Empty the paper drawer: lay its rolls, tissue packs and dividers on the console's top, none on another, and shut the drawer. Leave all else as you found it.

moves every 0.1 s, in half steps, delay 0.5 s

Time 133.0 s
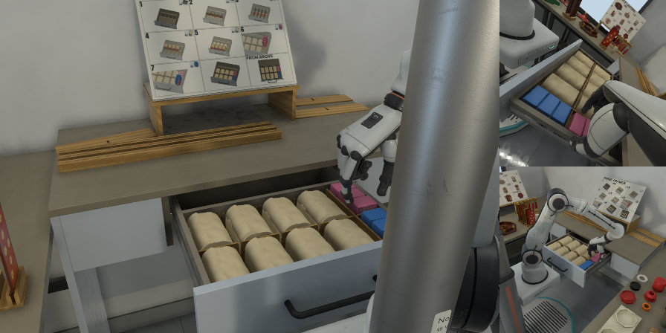C526 R566618458505600502406506465038t521526677i522609678m508562605r486558594l469556584e569502387

hold
hold
hold
hold
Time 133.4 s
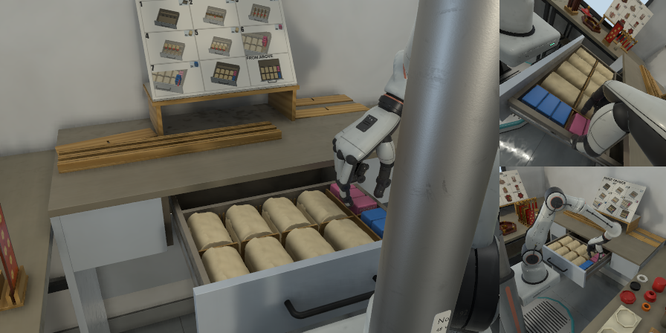C526 R565619457510599504407510466034t521528676i522606678m509562605r486557594l470556584e567501385

R499500498
R502500499
R502500499
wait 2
R499500498
R499502498
R499504498
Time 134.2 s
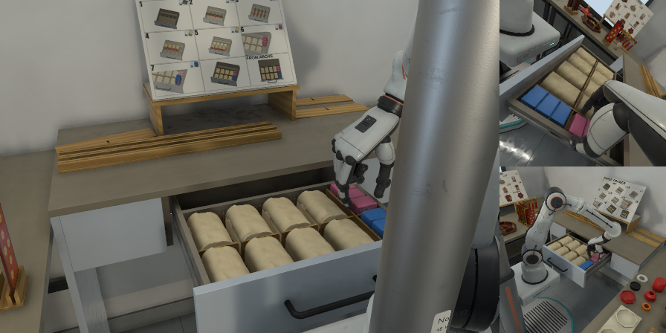C526 R565620457509599504407510466036t521527676i522606678m509562606r486557594l470556584e567501385

R499504498
R497504499
R497504499
R499504498
R499506498
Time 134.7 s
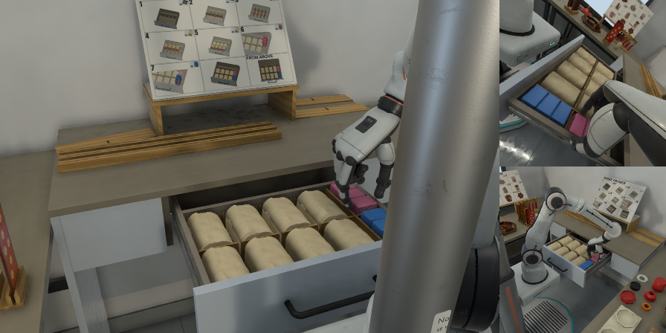C526 R565620457509599504407510466036t521527676i522606678m509562606r486557594l470556584e567501385

R499506498
R501498497
hold
hold
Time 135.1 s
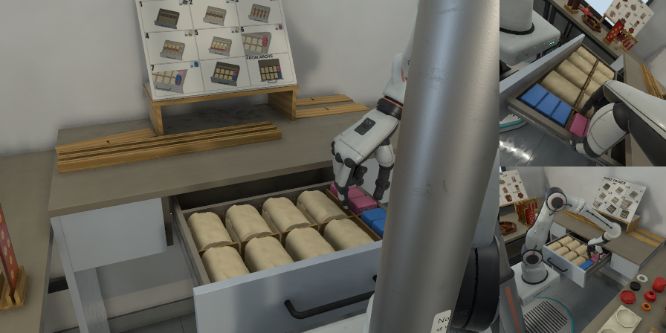C526 R565621457510599504407510466036t522527676i522606678m509562606r486557594l470556584e567501385

R500500500500500500500
hold
hold
Rt500505500i500495500
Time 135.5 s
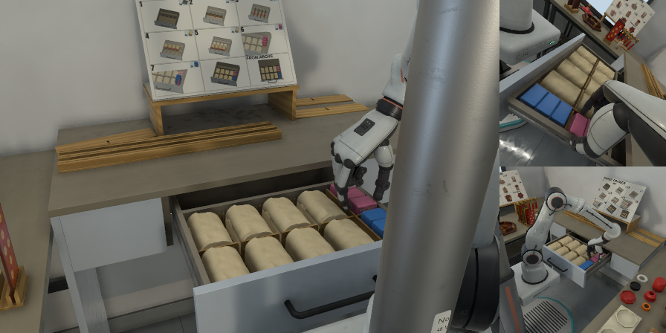C526 R565621457510599504407511466036t521526676i522606678m509562606r486557594l470556584e567501385

hold
Ri500495500
Rt500504500i500495500
R499500498t500504500i499500500
Rt500504500
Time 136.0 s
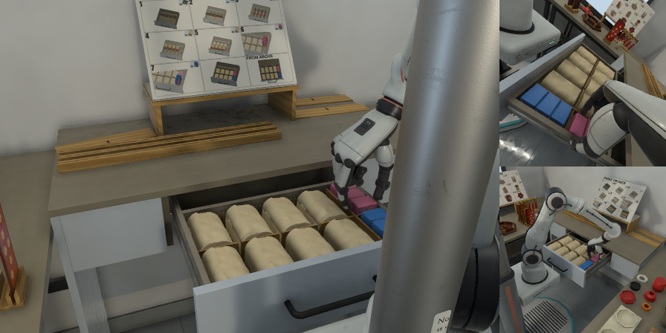C526 R565621457510599504407511466036t522527676i522606678m509562606r486557594l470556584e567501385

Rt500502500i500497500
Rt500505499i500492499m500500497r500500497l500500498
Rt501507498i501490498m500499495r500500496l501500496
Rr500500496
Rm500500495r500500496l501501496
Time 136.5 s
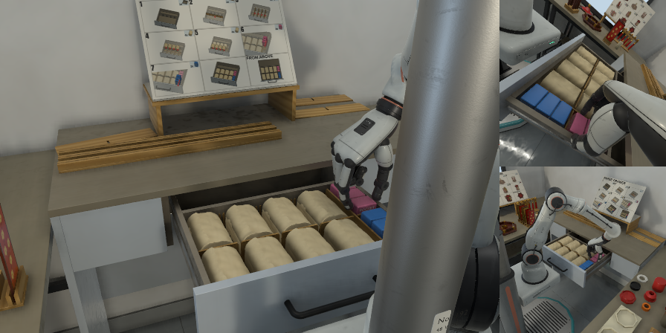C526 R565621457510599504407511466030t521531677i521602678m509562606r486557594l470556584e567501385

Rm500500495r500500496l501501496
Rm500500496r500501496
Rm500500496r500501496l500500497
R502502499m500500496r500501496l500500497
Rm500500496r499501496l500501497
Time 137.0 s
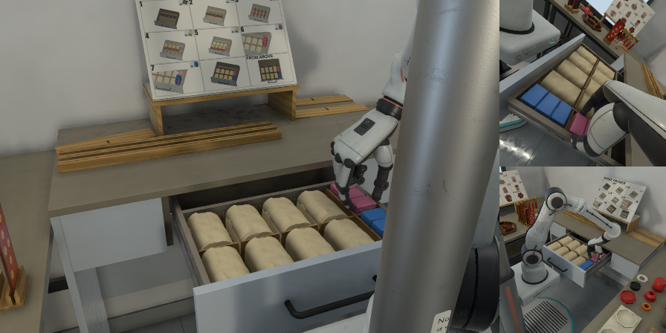C526 R565621457510599504407511466030t521530676i521601678m509561601r486557590l471556581e567501385

Rm500501496r499501497l500501498
hold
Rm500502498r500502498l500501499
R499500498
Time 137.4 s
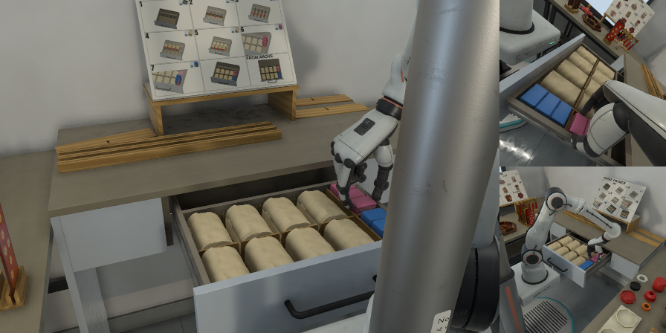C526 R565621457510599504407511466030t521530676i521602678m509561595r486557585l471557577e567501385

Rl500501499
R501500497r499502499l500501499
hold
hold
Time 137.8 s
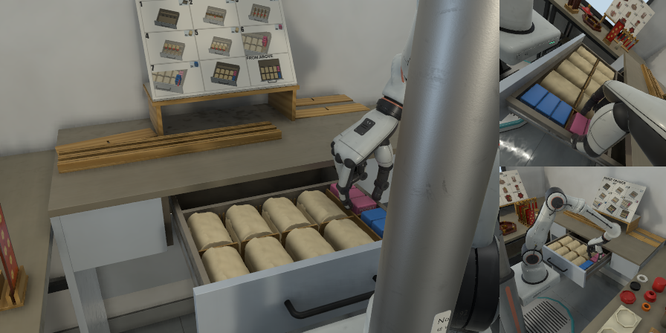C526 R565621457510599504407511466031t521530676i521602678m509563590r486559581l470558573e567501385

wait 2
R501496497
hold
R501494497
hold
R500492500
R500492500t500505500
R502488499i501495499m500500501r500500501l501499501
R503486501t500502500i501494499
R503484501t500502500r500500499
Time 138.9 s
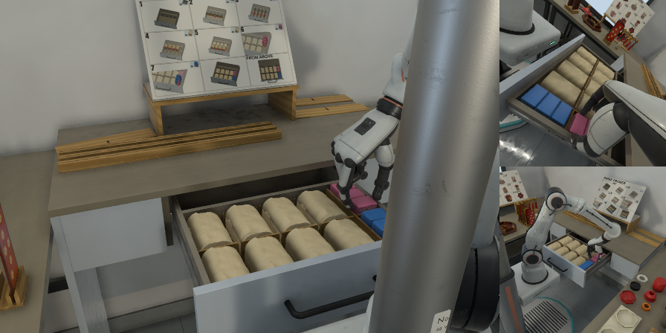C526 R565621457510599504407511466029t521531676i521599678m509564589r485561580l469560572e567501385

R499498498t500502500i500494499m500500499l500501500
R499506498i500497500m500500501r499500500l501500500
Rt500502500i500497500m500500501r500500501l501500500
Rt500503500m500501500r500501500
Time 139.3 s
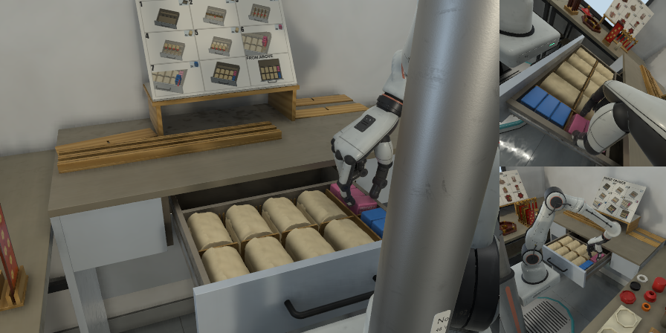C526 R565619457510599504407511466021t522538675i522597677m509564590r485561580l469559573e567500384

Ri500498500r500501499
Rt500503500i500498500m500500499
Ri500498500
Rt500502500i500497500l500500499
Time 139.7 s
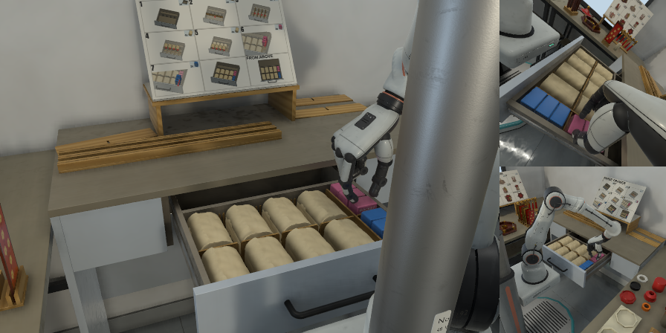C526 R565618457510599504407511466016t522540675i522590676m509563590r485561580l469559573e567500383

Rt500502499i500497500r500500499
hold
Rt500502500i500498500
hold
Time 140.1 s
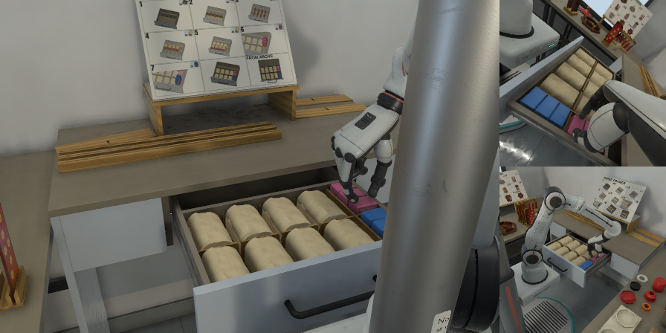C526 R565618457509599504407510466013t522543675i523589676m509564590r486561580l469559573e567500384

hold
Rt500502500i500498500
R502498499t499500500i499500501l500500501
R502490499t499493501i499508502m500498504r500498503l501499502
R503482501t499483502i499518502m500498511r500497509l501497508
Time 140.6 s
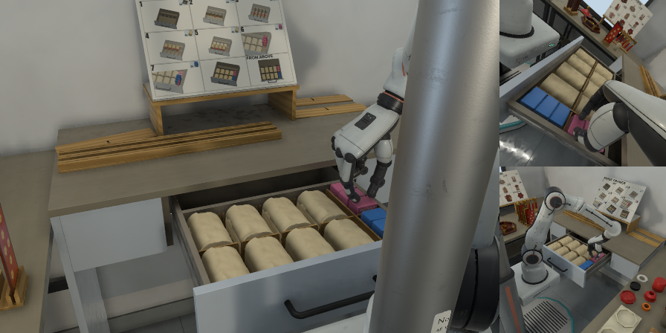C526 R565618457510599504407510466007t522546675i523585676m509564589r486561579l469559572e567500384

R501478504t499481501i499520501l501497511
R501482502t500486500r500499506l501498509
Rm500500503r500500503l501500505
R500498500m500500506r500500503
Rr500500503
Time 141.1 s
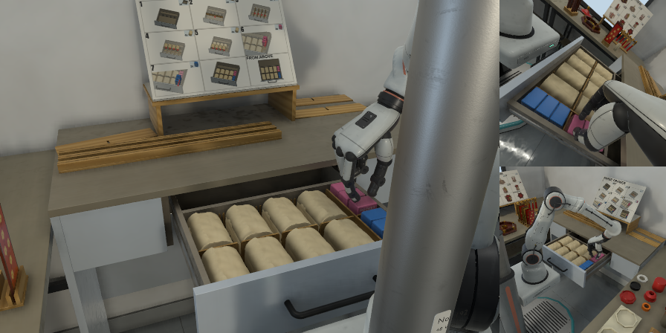C526 R565617457510599504407511466012t522543676i522590678m509562592r486560581l469558573e567500383

Rr500500503
Ri500501500
Rt500493502i500510502
Rt500479503i500522502
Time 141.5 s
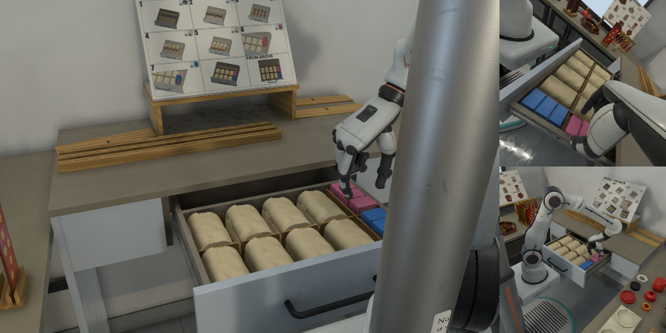C526 R565614458510599504407511466037t521526676i521607678m509561601r486558590l470555584e566500382

Rt500472501i500533499r500499500
Rt501472498i501526497r500499501
Rt500479496i501517496
hold
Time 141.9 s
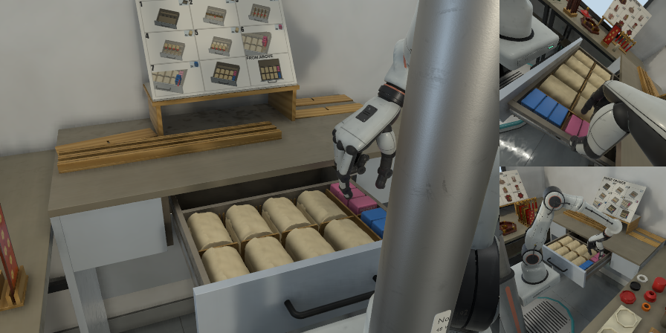C526 R565614458510599504407511466038t522525676i521608678m509561605r486558593l470556585e567500382

Ri500503499
hold
Rt500509501i500496501
Rt500515502i500490502
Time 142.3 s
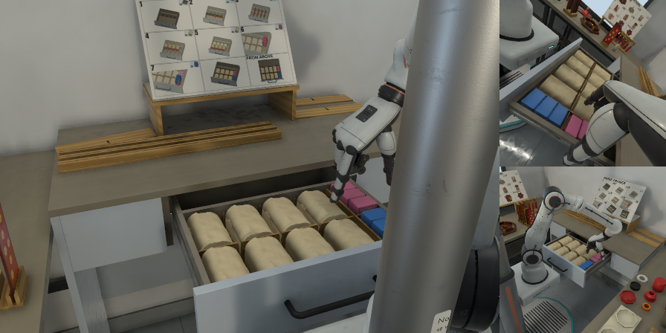C526 R565614458510599504407511466090t522492677i522644678m509562606r486557594l470556585e567500382

Rt500515501i500490501
Rt500512500i500488500
Rt500511500i500488500
Rt499512500i499488500
Rt499512500i499487500
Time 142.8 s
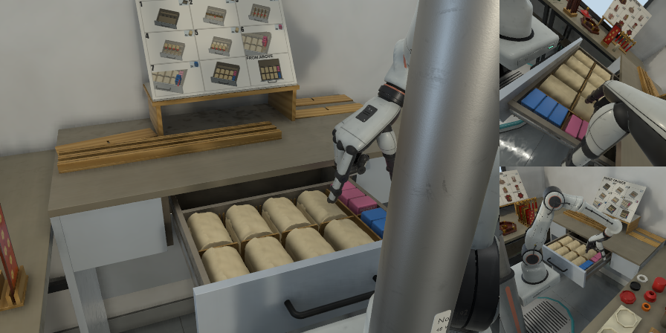C526 R565614458510599504407511466096t522487676i522647677m509562606r486557594l470556585e567500382

Rt500510500i500488500
Rt501508497i500488495
Rt500507493i500494499
Rt500502498i500496494
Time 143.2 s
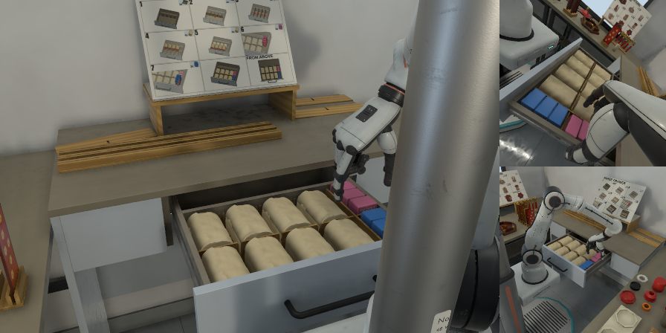C526 R565614458510599504407511466069t522505677i522630678m509562606r486557594l470556585e567500382

Rt500501499
Rt500498504
Rt500499502
Rt500501497
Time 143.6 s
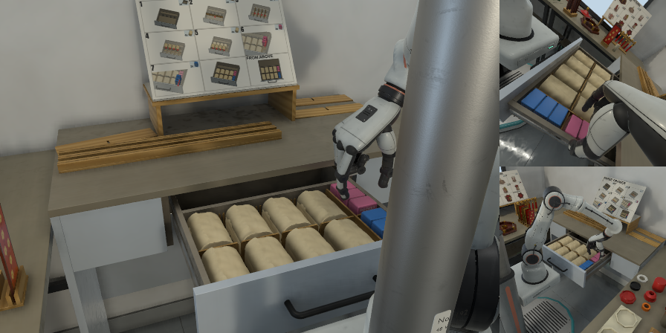C526 R565614458510599504407511466047t521519676i521613677m509562606r486557594l470556585e567500382

Rt500503499i500497499m500500499r500500499
Rt500499501i499500500m500501500r500501500
Rt500501496i500501500r500501500
Rt497502495r500500501
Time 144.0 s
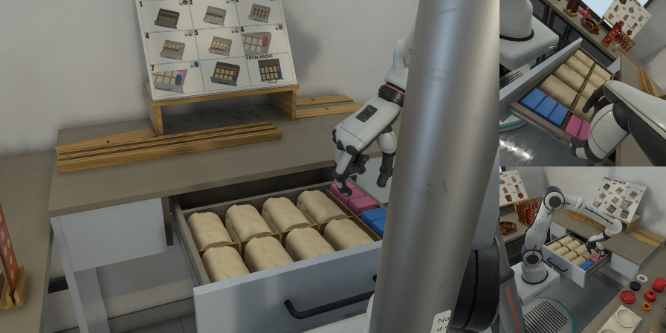C526 R565614458510599504407511466042t522522674i521609671m509562606r486557594l470556585e567500382

Rt498501496
Rt500500499m500499500
hold
Rt501500500r500500499
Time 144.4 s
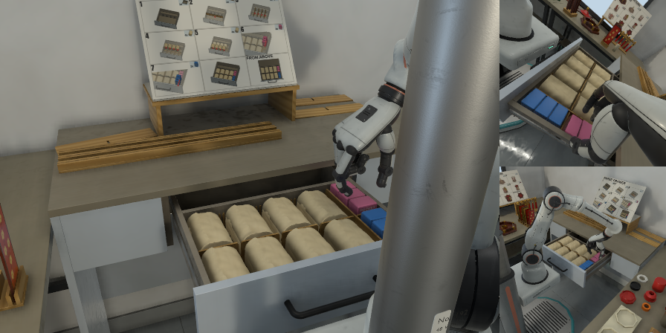C526 R565614458510599504407511466041t521523674i521608670m509562605r486557594l470556585e567500382

Rt500503495i500497495
Rt500503500i500496500m500500499r500500499l500500499
Rt500500499i500499498m500501500l500499500
Rt501500500i500499499
Rt500504498i500496498m500500498r500500498l500500498
Rt500500498i500501500m500499500r500500501l500501500
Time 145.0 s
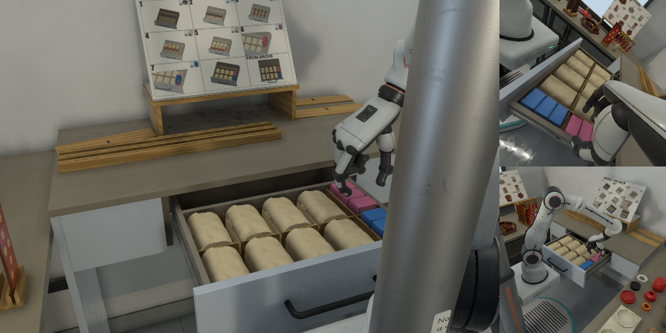C526 R565614458510599504407511466040t521524669i521609671m509562606r486557594l470556585e567500382

Rt500502500i500499500m500500499r500500499l501501499
Rt500503500i501497499m500500496r500500496l501501497
Rt500499500i500501500m500500501r500500501l500500501
Rt500501499i500499500m500500501r500500501l500500501
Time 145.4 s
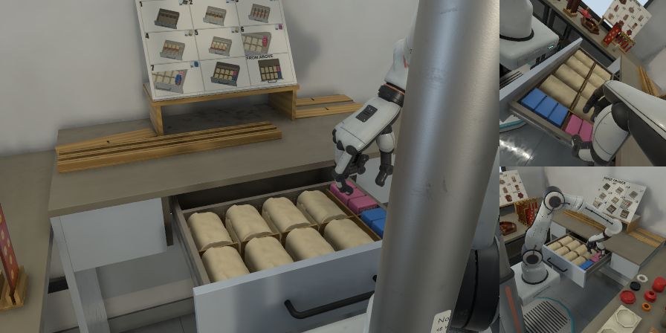C526 R565614458510599504407511466036t522527667i521606667m509562605r486557593l470555585e567500382

Rt500497498i500503499m500500503r500500503l500500502
Rt500500495i500501497l500500501
Rt500501499i500500499m500500499r500500499l501500500
Rt500499498i500500498m500500501r500500501l500499501
Rt500501500i500499500m499500500r499500500
